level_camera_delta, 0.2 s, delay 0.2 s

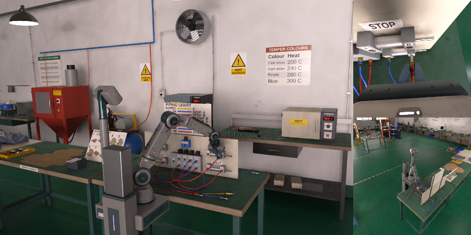R 287 621 2043, 24 87 42, 87 0 -50, 14. Base. Camera 1625, 0 16 99, 100 3 0

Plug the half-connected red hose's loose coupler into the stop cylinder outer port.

R501502507501501499487 B500500500
